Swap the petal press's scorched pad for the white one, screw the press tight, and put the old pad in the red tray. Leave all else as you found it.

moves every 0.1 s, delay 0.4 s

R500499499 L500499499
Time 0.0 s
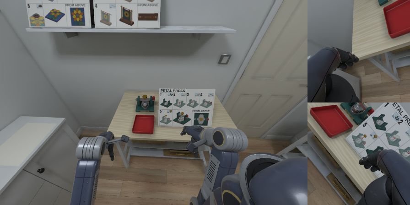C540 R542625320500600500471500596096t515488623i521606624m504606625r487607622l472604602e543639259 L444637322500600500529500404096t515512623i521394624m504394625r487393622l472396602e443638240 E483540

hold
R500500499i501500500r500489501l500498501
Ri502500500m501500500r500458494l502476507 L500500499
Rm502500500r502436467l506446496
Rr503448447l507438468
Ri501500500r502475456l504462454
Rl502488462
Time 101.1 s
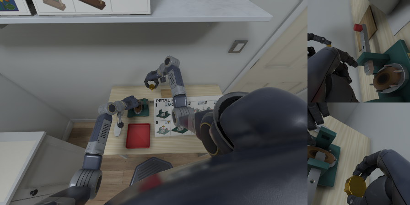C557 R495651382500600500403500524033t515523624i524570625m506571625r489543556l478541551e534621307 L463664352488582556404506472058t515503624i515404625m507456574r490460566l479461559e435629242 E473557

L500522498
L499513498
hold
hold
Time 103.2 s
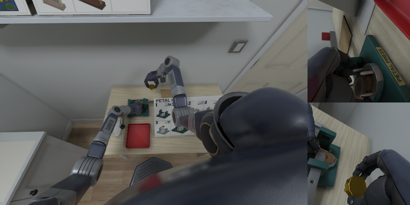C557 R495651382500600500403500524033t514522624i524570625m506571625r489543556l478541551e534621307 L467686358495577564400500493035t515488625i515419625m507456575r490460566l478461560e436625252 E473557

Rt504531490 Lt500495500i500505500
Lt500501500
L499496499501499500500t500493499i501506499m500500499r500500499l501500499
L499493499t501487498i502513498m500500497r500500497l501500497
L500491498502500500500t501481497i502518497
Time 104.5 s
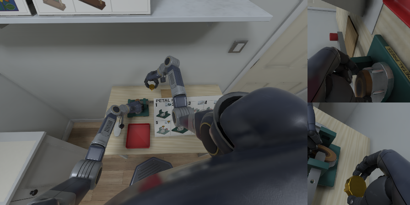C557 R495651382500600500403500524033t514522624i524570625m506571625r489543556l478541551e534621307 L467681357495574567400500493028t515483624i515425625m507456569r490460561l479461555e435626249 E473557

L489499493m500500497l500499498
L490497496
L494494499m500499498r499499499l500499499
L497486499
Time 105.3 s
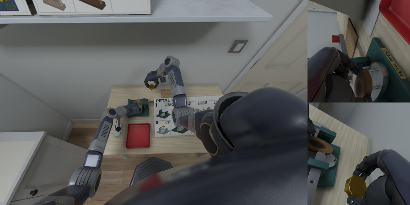C557 R495651382500600500403500524033t514522624i524570625m506571625r489543556l478541551e534621307 L463678352495575566400500493028t515483624i515425625m507455563r490459557l478459551e435629243 E473557

L502472490
L504487473500501500500
L506503457
L508511450500502500500
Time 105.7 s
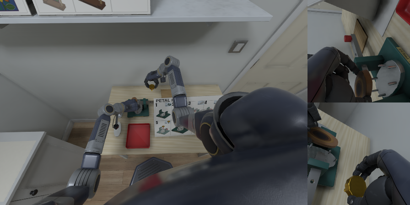C557 R495651382500600500403500524033t514522624i524570625m506571625r489543556l478541551e534621307 L463666352495574567400500493028t515483624i515425625m507455563r490457556l478459551e434629242 E473557

L509513449
L509515449499501500500
L508515450499502500500
L508515450
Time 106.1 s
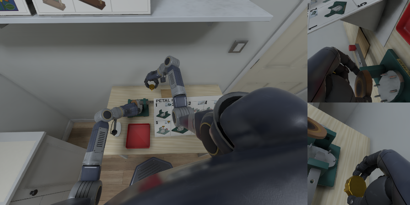C557 R495651382500600500403500524033t514522624i524570625m506571625r489543556l478541551e534621307 L465662339496575567400500494028t515483624i514425625m507455563r490457556l478459551e437632233 E473557

L508516451499501500500
L507520458499501500500
L505525468
L502526482t500481497
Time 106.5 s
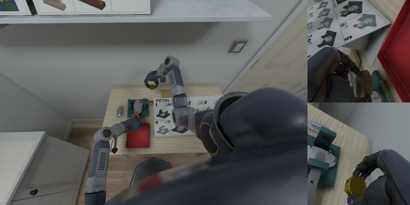C557 R495651382500600500403500524033t514522624i524570625m506571625r489543556l478541551e534621308 L469669317498575566400500497028t515483624i514425625m507455563r490457556l478459551e447633212 E473557

L500523494
L500514499
hold
hold
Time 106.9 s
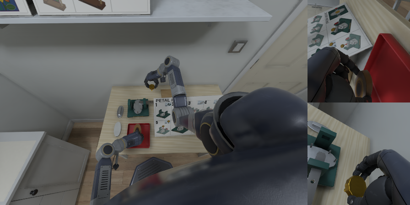C557 R495650383500600500403500524033t514522624i524570625m506571625r489543556l478541551e534621308 L472678301499575566400500498028t515483624i514425625m507455563r490457556l478459551e458629196 E473557

hold
L500499499
L500501499
L500508499503499501500
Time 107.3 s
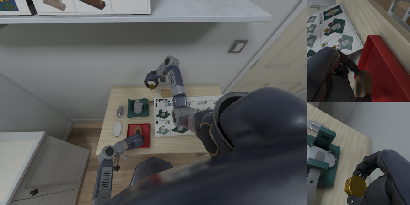C557 R495651383500600500403500524033t514522624i524570625m506571625r489543556l478541551e534621308 L472683301498576566400500497028t514483625i514425625m507455563r490457556l478459551e458629195 E473557

L501516499505499502500
L501519498504499501500
L501518498
L500514498
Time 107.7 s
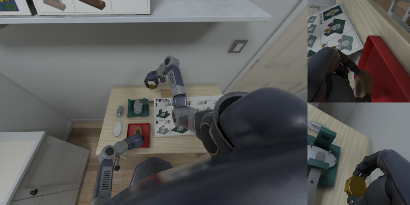C557 R495651383500600500403500524033t514522624i524570625m506571625r489543556l478541551e534621308 L472684301498575566400500497028t514483625i514425625m507455563r490457556l478459551e458629196 E473557

L500509499
L499505499
L500501499
hold
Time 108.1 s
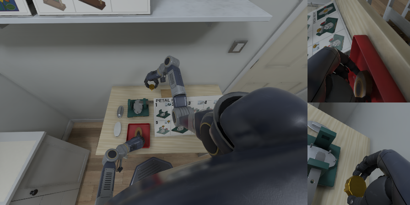C557 R495651383500600500403500524033t514522624i524570625m506571625r489543556l478541551e534621308 L472692301496572569400499496028t514483625i514425625m507455563r490457556l478459551e458629195 E473557

hold
hold
L500500499500500501500t501486498i502513498
Lt501495500i501504500
Lt500501500i500499500
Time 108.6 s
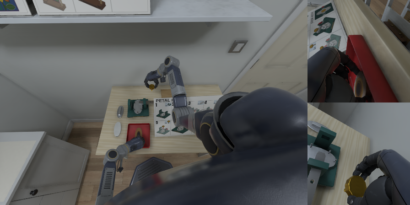C557 R495651383500600500403500524033t514522624i524570625m506571625r489543556l478541551e534621308 L472694301496572569400499496028t514483625i514425625m507455563r490457556l478459551e458629196 E473557

L500497498t500502500i500498500
L500487498t500503500i500497500e505499498
L499475499t500504500i500496500e506498497
L495467501500500499500t500507500i500492500m500501505r500502503l500501502
L489467503m500501506r500502506l500502505
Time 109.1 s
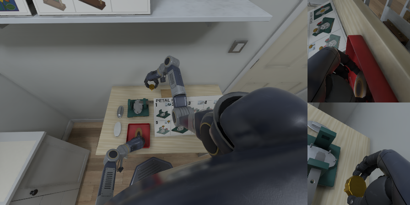C557 R495651383500600500403500524033t514522624i524570625m506571625r489543556l478541551e534621308 L472694301496572569400498496030t514484625i515424626m507455563r490457556l478459551e458629196 E473557

L474477508499499500500t501503500m500500506r500501504l500501504
L461489512498499500500m500500506r500501503
L455496514498499499500m500500505r500500502l501500502
L454498515498499499500m500501504
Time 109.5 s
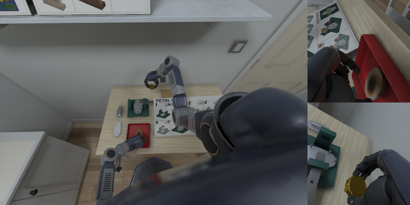C557 R495651383500600500403500524033t514522624i524570625m506571625r489543556l478541551e534621308 L471684301496572569400499496037t514489625i515419626m507455564r490457556l478459552e460628194 E473557

L454498514498500499500r500500502l500500502
L455499513498500500500r500500502l500500502
L460504512498499500500r500500502
L467510510498499500500r500500502
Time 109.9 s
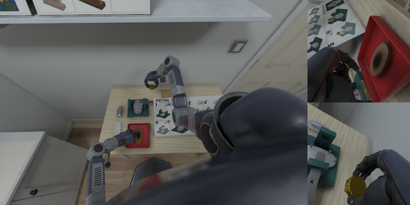C557 R495651383500600500403500524033t514522624i524570625m506571625r489543556l478541551e534621308 L456678306496574567400499495042t515492625i515415625m507456572r490459562l478460556e457631202 E473557

L481516505l501500501
L493518501
L500512499r500501501l500501501
hold
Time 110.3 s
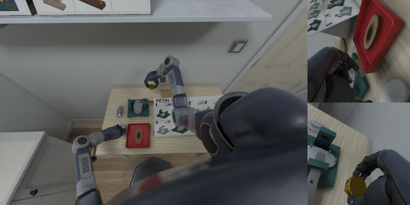C557 R495651382500600500403500524033t514522624i524570625m506571625r489543556l478541551e534621308 L437679312496576565400500494041t515492625i515415625m507457574r490459564l478460558e449633214 E473557

hold
hold
hold
hold
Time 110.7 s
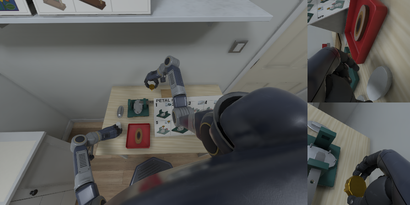C557 R495651382500600500403500524033t514522624i524570625m506571625r489543556l478541551e534621307 L432685314496576564400500494041t515492625i515415625m507457574r490459566l479461559e446634218 E473557

L499506499t500501500i500499500
L499513499
L500515499500499500500
L500514498
L500513498
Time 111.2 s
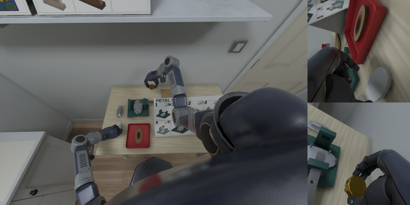C557 R495651382500600500403500524033t514522624i524570625m506571625r489543556l478541551e534621307 L433685314496577564400500494041t515492625i515415625m507457574r490460566l478461560e446634218 E473557

L500511499
L500506499
hold
hold
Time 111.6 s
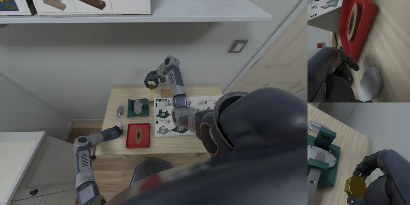C557 R495651382500600500403500524033t514522624i524570625m506571625r489543556l478541551e534621307 L432691314496577564400500493042t515492625i515414625m507457574r490460566l478461560e445634219 E473557

Lt500498500i500504500
L500500499500501500500t500490500i500511500
Li500512500
L500499499500500500500t500490500i500511500
Lt500497500i500502500
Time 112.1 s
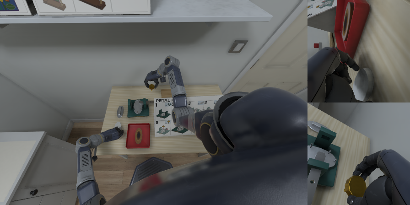C557 R495651382500600500403500524033t514522624i524570625m506571625r489543556l478541551e534621307 L432695314495577564400500493042t515492625i515414625m507457574r490460566l478461560e445634219 E473557

L500497499t500496499i501506499r500500499l501500499
L500487499501500500500t501490498i502512497m500500497r500500497l501500497
L501476500502500500500t501484497i502518496
L505469504503500500500i502516497m500500497r500500497
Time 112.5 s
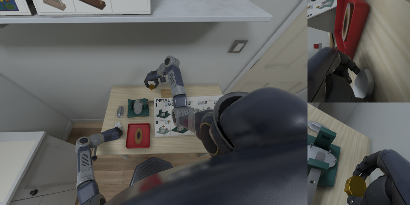C557 R495651382500600500403500524033t514522624i524570625m506571625r489543556l478541551e534621307 L432695313496577564400500494030t515485625i515424626m507457574r490460566l478461560e445634219 E473557

L511466510t501481497i502517497m500500497r500500497l501499497
L517466520501500500500m500500497
L522467528m500500497r500500497
L525468530m500500497r500500497l500500498
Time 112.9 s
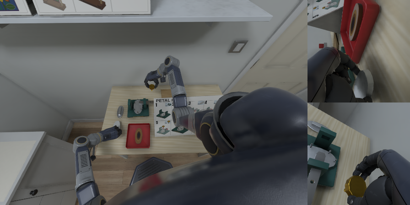C557 R495651382500600500403500524033t514522624i524570625m506571625r489543556l478541551e534621307 L432688314496575565400500494029t515485624i515426625m507457571r490460563l479461557e446634218 E473557

L526469530
L527471531m500500497r500499497l500500498
L528474532
L528479534501499500500
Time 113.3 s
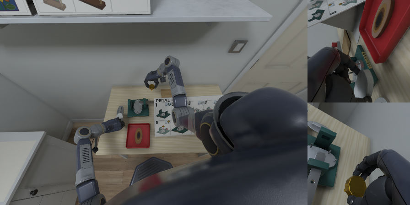C557 R495651383500600500403500524033t514522624i524570625m506571625r489543556l478541551e534621308 L441673324496575566400500494028t515484624i516426625m507457568r490460560l479460555e444634220 E473557

L528484535t502482497m500499498r499499499l500499499
L526494532
L521504527
L512513515r500498499l500499499
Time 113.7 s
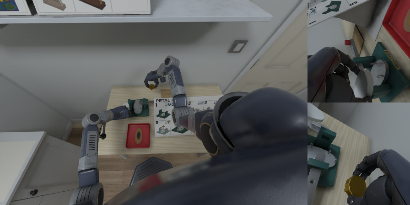C557 R495650382500600500403500524033t514522624i524570625m506571625r489543556l478541551e534621307 L453661339495575566400500493028t515484624i516426625m507457564r491459557l479460552e439633230 E473557

L503517503
L499513497
hold
L499500498
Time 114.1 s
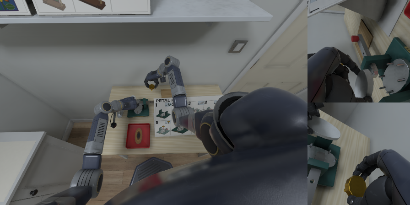C557 R495651382500600500403500524033t514522624i524570625m506571625r489543556l478541551e534621307 L463660352495575566400499493029t516484624i516426625m507456563r490459557l478459552e436629242 E473557

hold
L500500499
L500504500
L499508500
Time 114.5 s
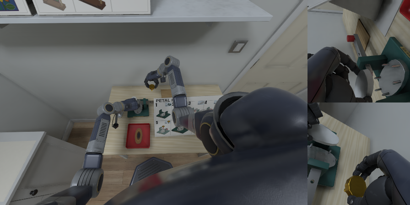C557 R495650382500600500403500524033t514522624i524570625m506571625r489543556l478541551e534621307 L463665352495574567400500493029t516484624i516426625m507456563r490457556l478459551e437629243 E473557

L499515500
L500521499500499500500
L500524498
L500523498
L501516499
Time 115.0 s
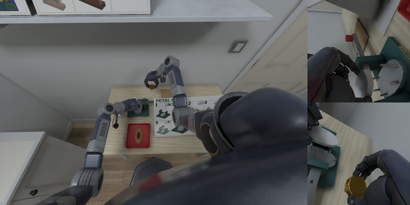C557 R495651382500600500403500524033t514522624i524570625m506571625r489543556l478541551e534621307 L463667353495574567400500493029t516484624i516426625m507456563r490457556l478459551e437629243 E473557

L503509499
L507504499
L511501501
L509499507
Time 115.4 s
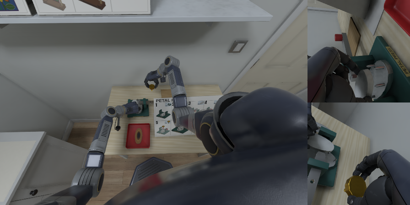C557 R495651382500600500403500524033t514522624i524570625m506571625r489543556l478541551e534621307 L463677353494574566400500492029t516484624i516426625m507456563r490457556l478459551e437629243 E473557

L504499511
L501501508499500499500
L500503503
L499504500498500500500
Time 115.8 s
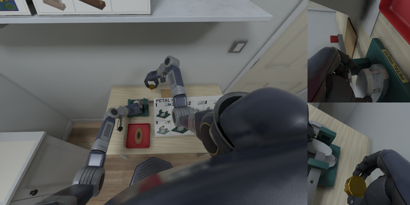C557 R495651382500600500403500524033t514522624i524570625m506571625r489543556l478541551e534621307 L466680353494574567400500492029t516484624i516426625m507456563r490457556l478459551e438629244 E473557

L499505499498500500500
L500505500498500500500
L499505501497500500500
L499506501t505483497i501518496m500499500
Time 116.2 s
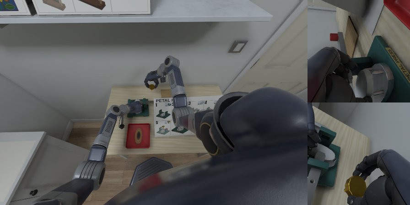C557 R495651382500600500403500524033t514522624i524570625m506571625r489543556l478541551e534621307 L467681357495575566400500492029t516484624i516426625m507456563r490457556l478459551e438627249 E473557

L498506501
L499506499
L499505498
L499504498
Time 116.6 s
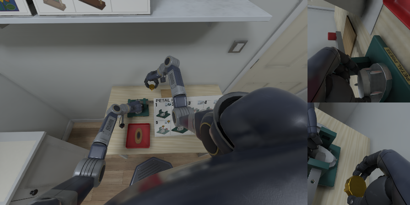C557 R495650383500600500403500524033t514522624i524570625m506571625r489543556l478541551e534621308 L467682358495577563400500492028t514483624i516425626m507456563r490457556l478459551e438626252 E473557

L499504498
hold
hold
hold
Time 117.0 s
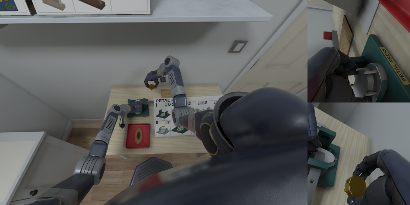C557 R495651382500600500403500524033t514522624i524570625m506571625r489543556l478541551e534621307 L467685358495578562400500492029t516483624i515425625m507455563r490457556l478459551e438625252 E473557

hold
Lt501492499i501510498
L499500498500500500500t501500500i500501500
Lt500502500i500499500
L499499498t500503500i500498500
L500495498501500500500t500504500i500497500
L500490497502500500500i501496500m500501503r500501502l500501501
L501486495t500501500m500501506r500503503l501502505
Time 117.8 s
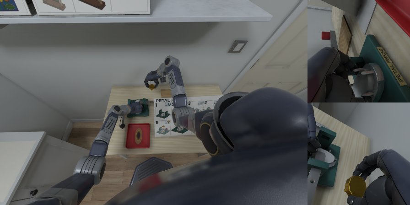C557 R495651382500600500403500524033t514522624i524570625m506571625r489543556l478541551e534621307 L467686358495578563400500493030t516484624i514424625m507455563r490457556l478459551e438625253 E473557

L501486493r500502506l501502505
L501487487m500500506r500501504l501502504
L501488483m500500505l500500504
L501479487m500501505r500500502
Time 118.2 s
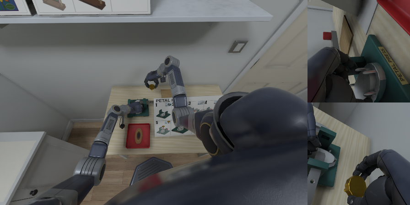C557 R495651382500600500403500524033t514522624i524570625m506571625r489543556l478541551e534621307 L467685358495577564400500492035t516488624i514420625m507455563r490457556l478459551e438626251 E473557

L499469494500499499500r500500502l500500503
L493466498498493497500r500500502
L487468500495486495500r500500502
L481477500492480493500r500500502
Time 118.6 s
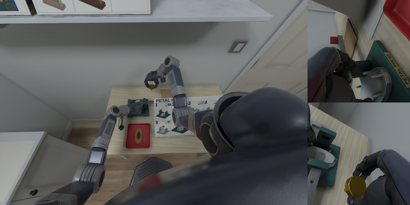C557 R495651382500600500403500524033t514522624i524570625m506571625r489543556l478541551e534621307 L468679353495577564400500492036t516488624i515418625m507456571r490460561l479461557e438628245 E473557

L478487500491477492500r500500502
L477493501491475491500
L478495502491475491500
L479497502491475491500
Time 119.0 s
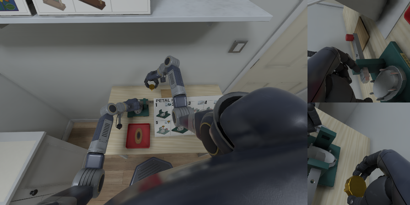C557 R495651382500600500403500524033t514522624i524570625m506571625r489543556l478541551e534621307 L465666352492579560402503482035t516488624i515418625m507457574r490460564l478461559e438629243 E473557

L479498502491475491500
L479501503491475491500
L479504503491475492500
L479508503491475492500
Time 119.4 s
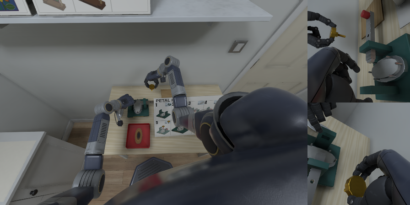C557 R495650382500600500403500524033t514522624i524570625m506571625r489543556l478541551e534621307 L455662352484588544416511447035t516488624i515418625m507457574r490460566l479461559e438629242 E473557

L479510504491475491500
L479513504491475491500
L478516504491475491500
L479521504491476492500
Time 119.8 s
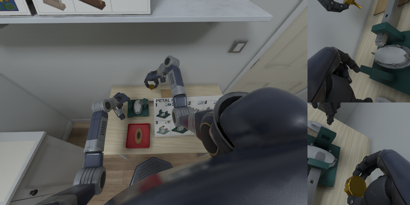C557 R495651382500600500403500524033t514522624i524570625m506571625r489543556l478541551e534621307 L445663353483595524443511418035t516488624i515418625m507457574r490460566l479461559e439629244 E473557

L480525504492478493500
L488526502495486495500
Rt505531489i497485496m500486495 L495524499
L499514498500499500500
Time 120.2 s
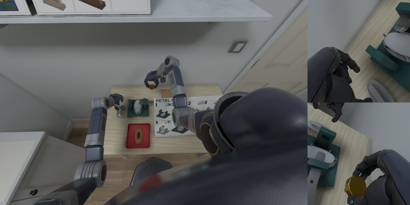C557 R495651382500600500403500524033t514522624i524570625m506571625r489543556l478541551e534621307 L436670355491599505479503402035t516488624i515418625m507457574r490460566l479461559e439626250 E473557

hold
L500499498
hold
Rt502530490 L500500499t500504500i500496500
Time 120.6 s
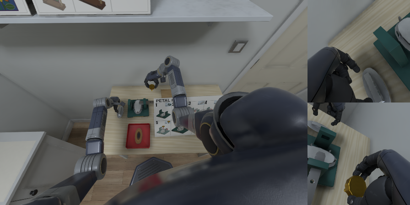C557 R496651382500600500403500524033t515522624i524570625m506571625r489543556l478541551e534621307 L431681356499600495500495400035t516488624i515418625m507457574r490460566l479461559e439624254 E473557

L500506499500502500500t500513500i500488500
L500511499500503500500t500517500i500484500
L500513498501503500500
Rt501530490 L500513498
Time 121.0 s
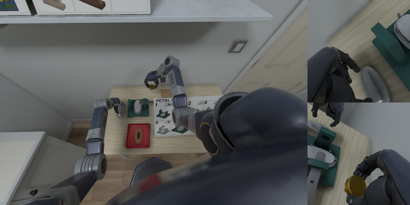C557 R495651382500600500403500524033t516523624i523571625m506571625r489543556l478541551e534621307 L431682355498600495500495400035t516488624i515418625m507457574r490460566l479461559e439624254 E473557

L500514498
L500512499500500500500
L500507499
hold
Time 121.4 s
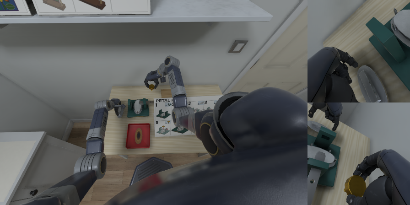C557 R495651382500600500403500524033t516523624i523571625m506571625r489543556l478541551e534621307 L431686356498600496497496400059t515503624i515403626m507457574r490460566l479461559e439624255 E473557

L500499498
hold
Lt500495500i500504500
Rt501530490 Lt500487500i500512500
